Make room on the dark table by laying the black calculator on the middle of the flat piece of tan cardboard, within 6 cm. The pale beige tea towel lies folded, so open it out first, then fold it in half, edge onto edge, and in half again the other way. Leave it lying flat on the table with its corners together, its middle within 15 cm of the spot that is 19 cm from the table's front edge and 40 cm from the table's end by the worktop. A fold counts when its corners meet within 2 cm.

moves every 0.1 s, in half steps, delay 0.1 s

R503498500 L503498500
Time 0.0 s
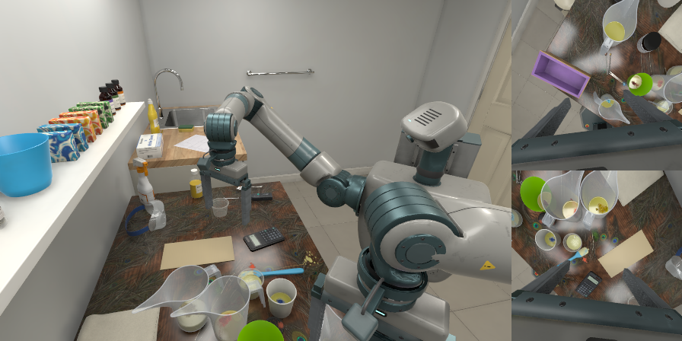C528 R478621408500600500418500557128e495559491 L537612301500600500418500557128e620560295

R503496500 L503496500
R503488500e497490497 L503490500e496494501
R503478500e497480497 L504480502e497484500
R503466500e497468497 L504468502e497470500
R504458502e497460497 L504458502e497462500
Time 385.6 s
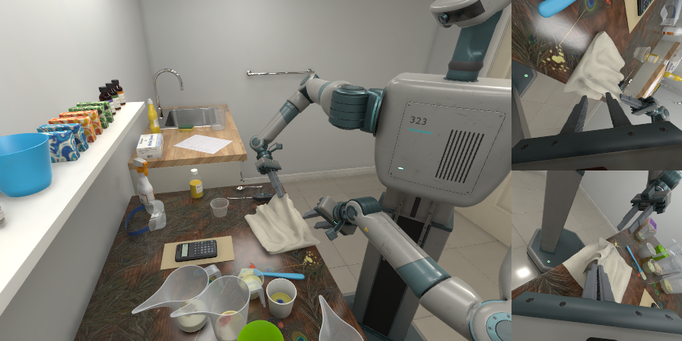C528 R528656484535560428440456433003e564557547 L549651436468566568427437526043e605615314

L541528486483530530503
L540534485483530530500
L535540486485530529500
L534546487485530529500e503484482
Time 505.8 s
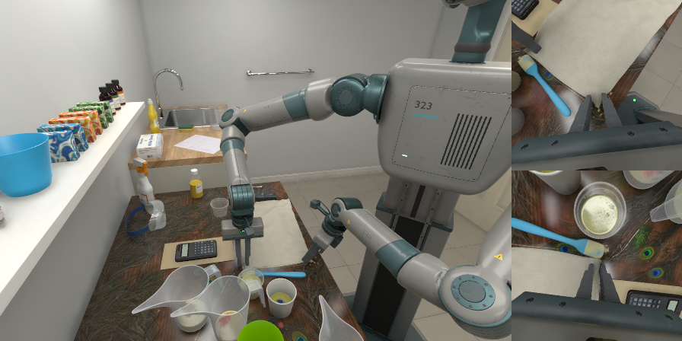C528 R489677413499600499401499487015e482578491 L544677418470593523561500579024e598607325

R513502502 L499504496498498501493
R514502504 L500504497498500501493
R513502502
R510502502
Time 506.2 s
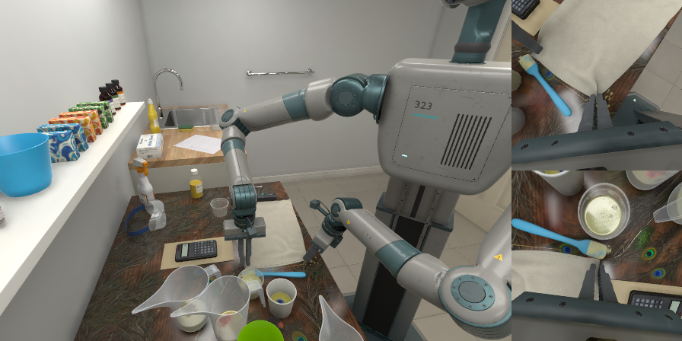C528 R490677413499600499401499487009e482578491 L544677418470593522561500579004e598607325

hold
hold
hold
R506482500502494493500 L498486494503494500500e495492491
R509462498503490485500 L496466493507492499500e499488483
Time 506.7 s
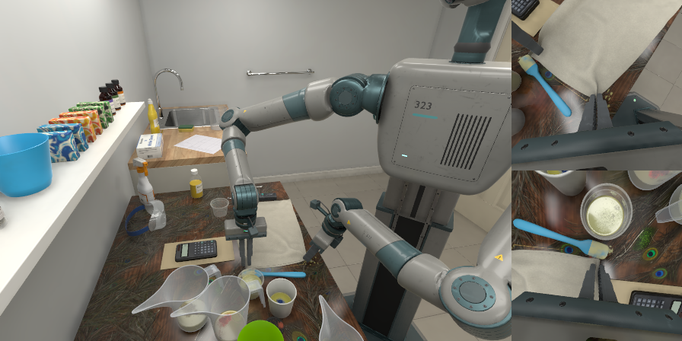C528 R491677413499600499401499487009e482578492 L544677418470593523561500579004e598607325

R507444496503484482495 L496446493512488498495e503486476
R509440495503484482493 L498442494513490500500e506488476
R509458498501488486500 L502460496510492499500
R507478499
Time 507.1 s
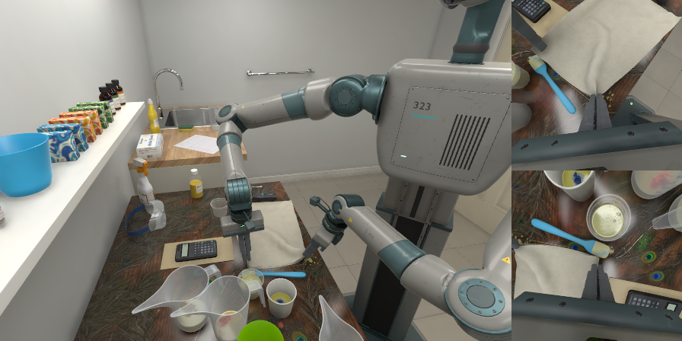C528 R492670412508600501403508479002e480573491 L543670417470592526556495582003e598606322

R503492500500498497500
hold
hold
hold
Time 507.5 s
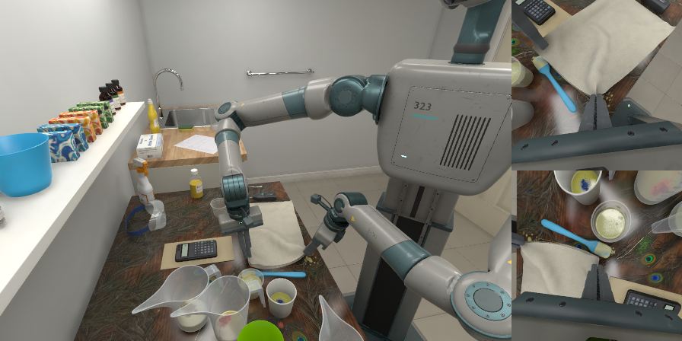C528 R492667412512599502404512477002e479572491 L543668416469591528555493583003e599605320

hold
R503484495496486493500 L500484497507494499500
R502470490496472485500 L500468494514488498500
R500458484493462480500 L501456492520484499500
R501454483492460478500 L502456490521482498500
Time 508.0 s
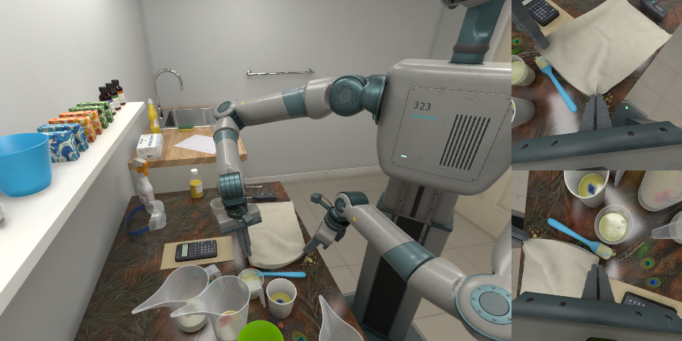C528 R493664411517599501407516467002e479570491 L543664416469590531552489585003e600605319

R501454483491460476500 L502454490521482498500
R503454485491460476500 L501454492521482498500
R501454486492460475500 L501454492521482498500
R501454486493458477500 L501456492521482498500
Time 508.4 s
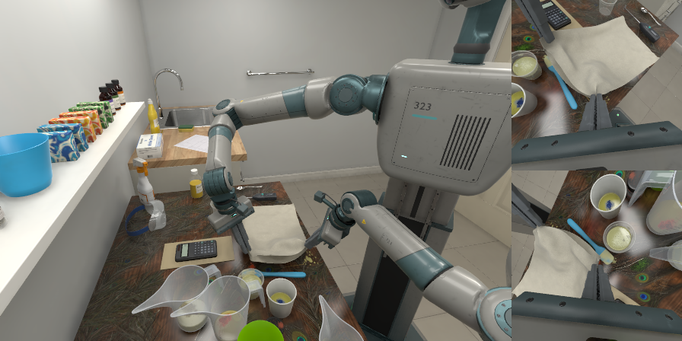C528 R492658409528596502418525448002e477569489 L543657414467586538543478588003e606607314

R501452486492458478500 L501454492521482498500
R501452486492460478500 L501454492521482498500
R502450487488460479500 L501452492523482499500
R501450489485462479500 L499452493523480499500
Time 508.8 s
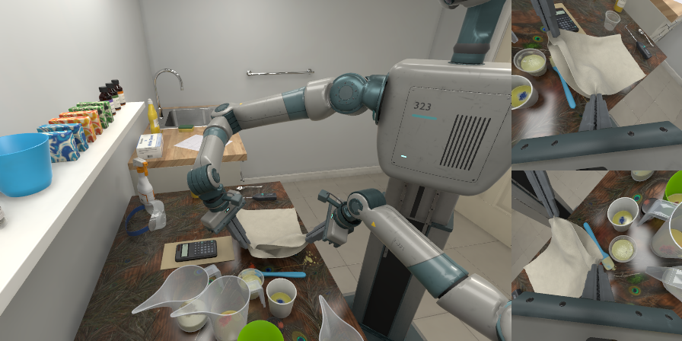C528 R492649406542591506441532426002e476571485 L542649412463581546532465588002e611609311

R502450490482462479500 L500450494523480499500
R501450492482462479500 L500450494521480498500e527508488
R501450492480462480500 L500450494523482499500
R501450492480462480500 L501450492524480498500
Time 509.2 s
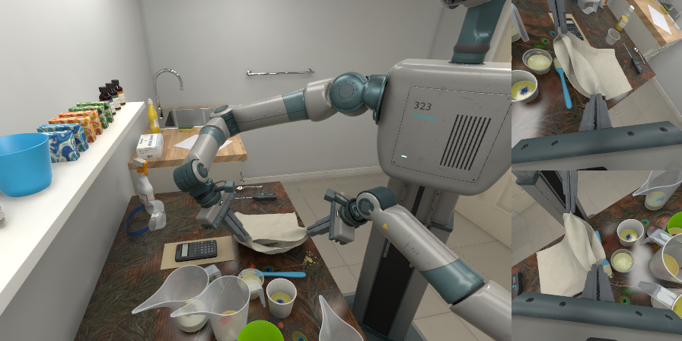C528 R492640404552585508464530412002e475573482 L542640411458575551521453586002e616611309

R501450492480464480500 L501450492524480498500
R501450492482466479500 L501450492521482498500
R500464494487476485500 L500466494514488498500
R503480497494486492500 L502482499
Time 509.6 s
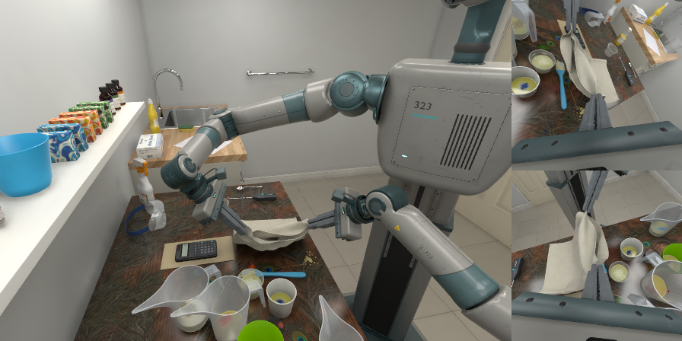C528 R491632402560579510487522403002e474574478 L542632410453568556511442580002e622614308

R503494500
hold
hold
hold
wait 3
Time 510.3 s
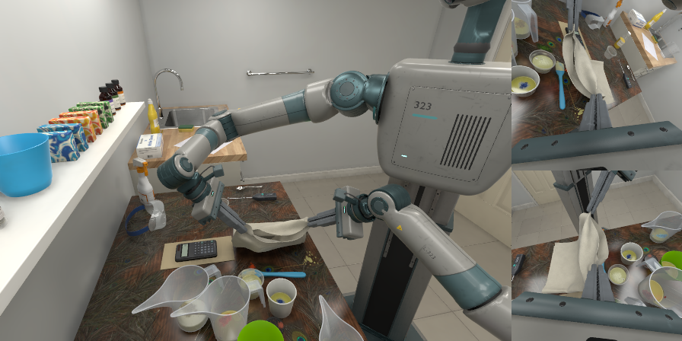C528 R491631402561578511491521403002e474575477 L541631409452567557510440579002e622614308

hold
R497506524497488503500 L501508520510490499500
R490516547494476505500 L499516540520482499500
R486522567491466505500 L498524554529476497500
R484524571490464506500 L498524557530474498500
R483524569490462506500 L498526557531474497500
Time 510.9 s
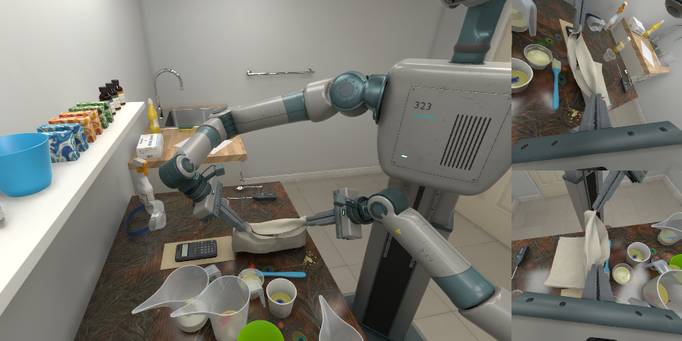C528 R490633408558580515501518402002e474573480 L541633415449563559503433574002e627622315

R483524564492464506500 L497524552530476498500
R491514545494474505500 L498516535520482499500
R497506524 L501508517
hold
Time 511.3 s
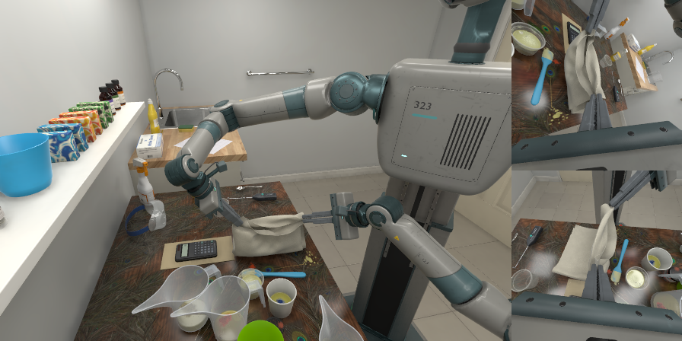C528 R487637418553582521519513403002e475568485 L540637423442554561493422562002e636633328

hold
hold
hold
hold
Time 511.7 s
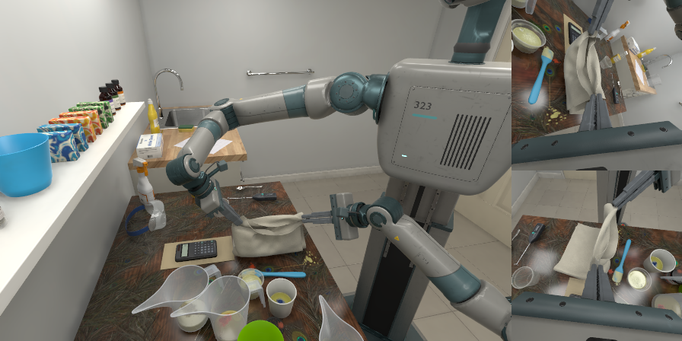C528 R487638420551583522522512403002e475567485 L540638424440553560491421561002e637634329

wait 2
R499504517497486503500 L501504517510494499500
R496512532494470505500 L499510533517488499500
R496516545490458506500 L499518548524482498500
R496516548488456507500 L498518551524480498500
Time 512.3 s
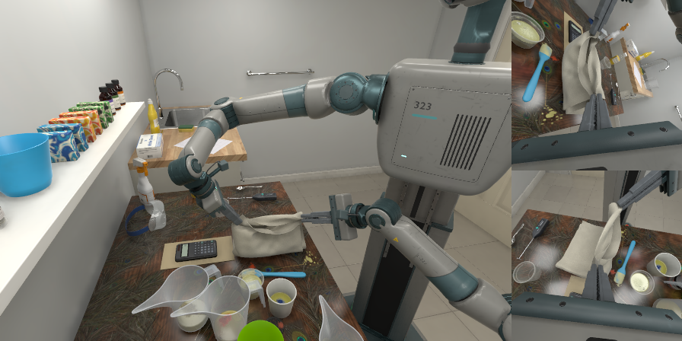C528 R486639423548584525532511406002e475566486 L539639427438549561489418555002e640637332

R496518548488456507500 L500518550524478498500
R495520546488456507500 L497518547524478498500e551534585
R495522546488456507500 L499520545524478498500
R493522545489456509500 L498524544521480498500
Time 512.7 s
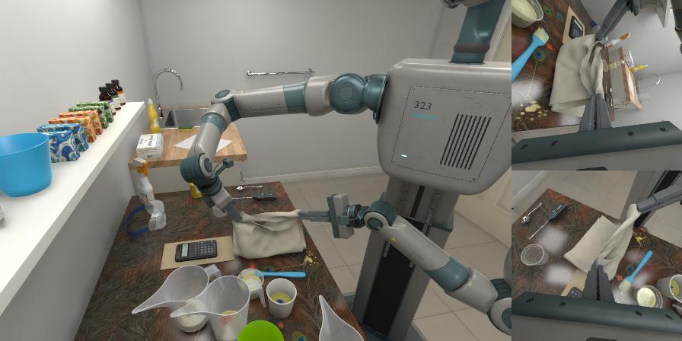C528 R485643431537588530555506417002e476561490 L538643436431542559481411541002e649643347

R495524544489456509500 L501526544519484497500
R496526542488456507500 L499528543516488497500
R496528542488456507500 L501532541514488498500
R497532539488456507500 L501534541513490500500
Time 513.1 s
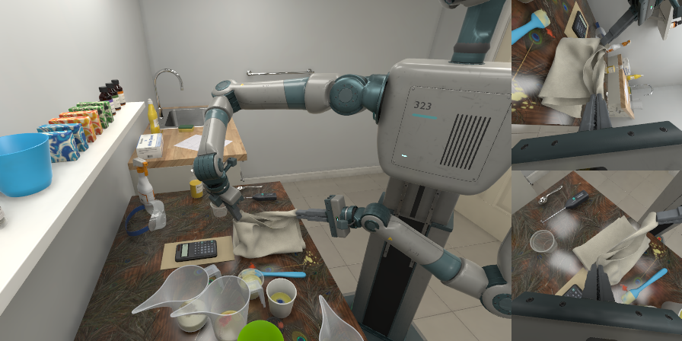C528 R484648439525591533575503434002e477553494 L538648443426536557477407529002e656647361

R497532539489456509500 L501534541513490500500
R497534539488456510500 L502534540512490498500
R497536539488456510500 L504538541509490498500
R497538539488456507500 L504542541507492499500
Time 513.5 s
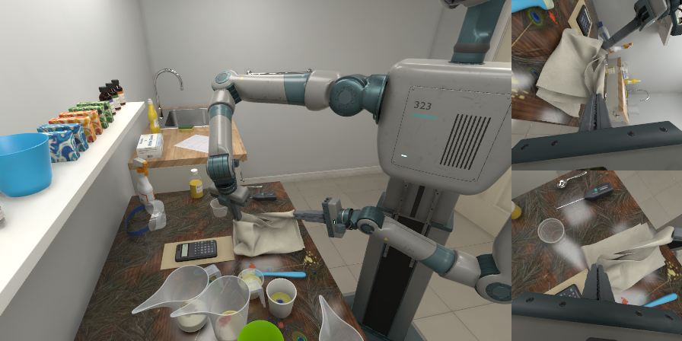C528 R484654446513594531589503455003e477546496 L537654450423533555475406521002e661648371

R497542539488458507500 L504546541
R495544538491462508500 L504546539
R496532527492474506500 L505534527502500499500
hold
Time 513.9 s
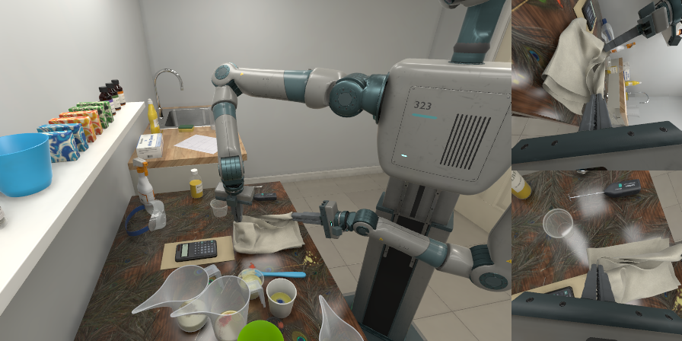C528 R483661452504596528597503475003e478540496 L536661456422531554475405518002e664648380

hold
R497496500500498503500
hold
hold
R498486488501506502500 L509486489498500494500
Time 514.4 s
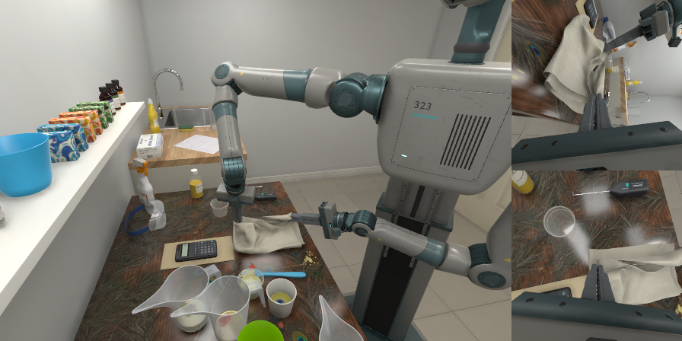C528 R483663454502597526598504481003e478539496 L536663458422531554474405518002e664648381

R497466471506518500500 L518468472491500486500e497502490
R498450454507528499500 L522452455486500480500e491502486
R498444444509534498500 L525446445483500477500e481500487
R498448442509534498500 L523450441485500476500e474500488
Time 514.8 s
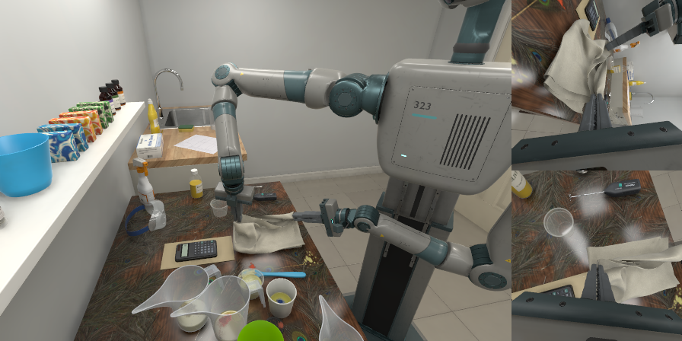C528 R484659450505596528596503473003e478540496 L538659455424538552469407522003e664648380

R495454439509534498500 L524456438485500476500e467498483
R496462436510536499500 L521464435485502476500e462498477
R494468431510536499500 L520470434486502478500e460496471
R495474429510536499500 L519476429486502478500e457496468
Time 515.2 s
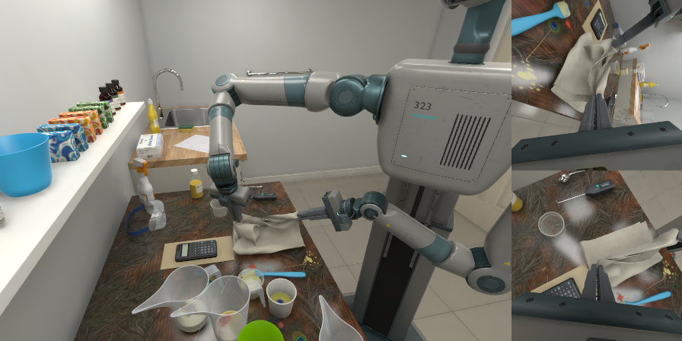C528 R484651440515594531589501454003e477550495 L540651444429552548457414529003e659648377

R496474427510534499500 L519478429488500479500e455496465
R498478442508528501500 L516482442490500482500e461496473
hold
R495492488503506503500
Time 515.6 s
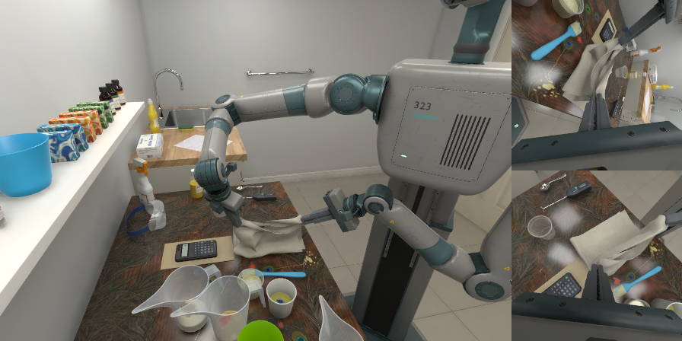C528 R484647428524592532578502437002e476566488 L542647432435562544449422535003e652647371

hold
hold
hold
hold
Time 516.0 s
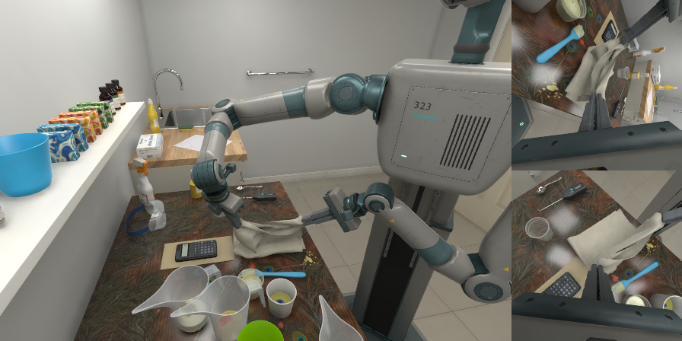C528 R485647427525591533576502435002e476568487 L542646431436564543447423536003e651647371

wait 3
R494496500
L512500498
R502480499501508504500 L512486495501502502500
R513458500504516502500 L512468490504500505500
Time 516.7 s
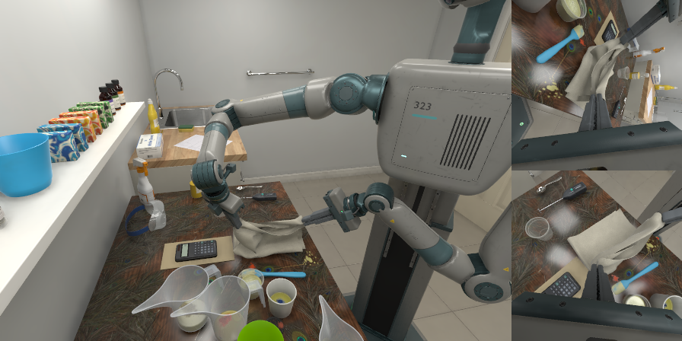C528 R484647427525591533576502435002e476568487 L542646431436564543447423536003e651647371

R521442498506522500500 L513456481505500506500
R526442491507524499500 L515452474506500508500
R525458477504520499500 L513466463505500506500
R521478459 L511482448504500505500
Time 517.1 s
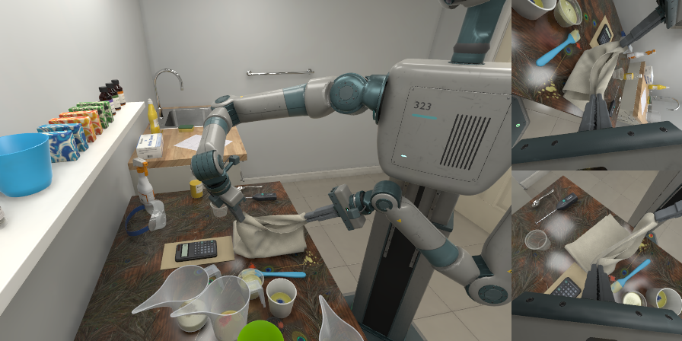C528 R487639426529590532569504428002e476565488 L543641428434560545450420534003e652647369

R516502460500500500500e494536465 L510504453
R509516474500492503500e494522474 L509518467
R504528502497484503500 L506530498
R503536526494480505500 L502538524
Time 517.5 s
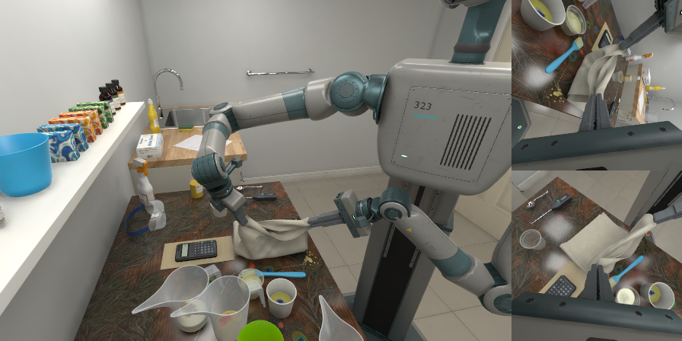C528 R490639420529590533568505427002e475570483 L544640420433558546452419533002e655647363

R501542544493476504500 L502544543
R500544550491474505500 L502546548
R499544548491472505500 L500544547501500502500e515502524
R499544545492470506500 L499544545504500505500
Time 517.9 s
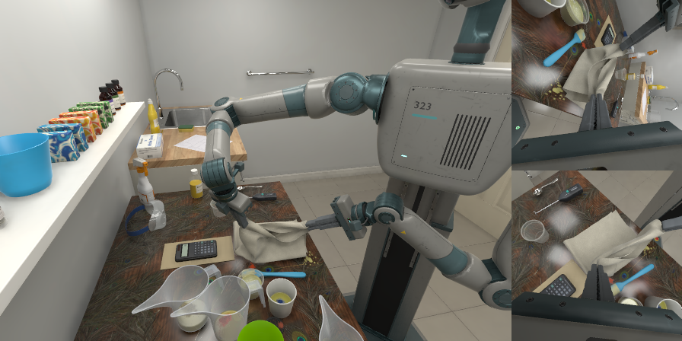C528 R490646426524591533576503435002e476566487 L544647426433558546452419533002e659648367

R500544547492468506500 L499544545506500508500
R500542547491466505500 L501544544506500510500
R499542548491466505500 L502542546506500510500
R499542548491466505500 L503542547506500510500
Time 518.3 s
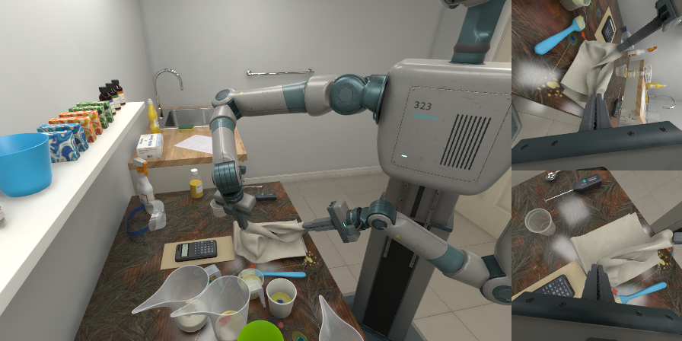C528 R489655435514594532588503453002e477560492 L543656435431554548455416530002e663648370

R497542547492468506500 L500542547508500509500
R499540545492470506500 L502542546508500509500
R501538544491472505500 L501538544506500508500
R501538544491472505500 L501536544504500507500
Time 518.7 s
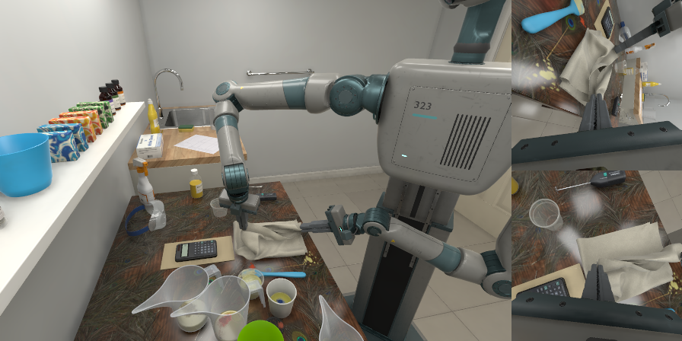C528 R489662442506595529595504468002e478554495 L543663442428549550460413527002e667648375

R500528534494480502500 L500526534502500506500
R500514518497488503500
hold
R501498502 L504500499
